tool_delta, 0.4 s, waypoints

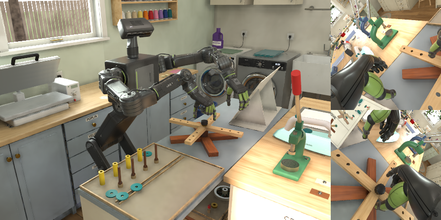R 180 540 1283, -1 100 -1, 94 1 -33, 55, tips 15 0 125, 16 96 126, 6 44 74, -10 40 66, -21 39 59. L 341 508 1347, 0 100 0, -57 0 82, 65, tips 15 -7 125, 21 -86 125, 4 -86 126, -12 -87 122, -27 -89 109. Base. Camera 663, -1 36 93, 100 2 0

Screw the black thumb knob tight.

R500499506500500492479t500512500i500483500m500500500r500500499l500500500 L499500500500500501501t500500500i500500500m500499499r500500500l499500500 B500500500
